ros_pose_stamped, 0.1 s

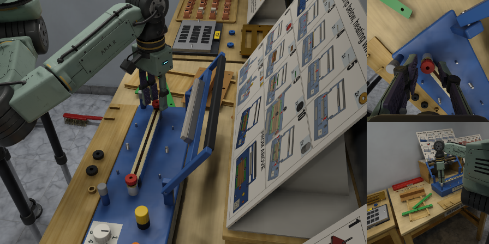R 601 -101 116, 0 -2 -100, 81 -59 1, 36. Base. Camera 793 -822 660, -13 76 -64, 99 14 -4
pose: {position: {x: 0.6010, y: -0.1014, z: 0.1163}, orientation: {x: 0.892, y: 0.453, z: -0.004, w: 0.010}}
gripper: {position: 0.0356}
base: {forward: 0.0000, left: 0.0000, turn_left: 0.000}

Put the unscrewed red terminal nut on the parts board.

pose: {position: {x: 0.6010, y: -0.1014, z: 0.1173}, orientation: {x: 0.945, y: 0.328, z: -0.005, w: 0.010}}
gripper: {position: 0.0351}
base: {forward: 0.0000, left: -0.0001, turn_left: 0.000}
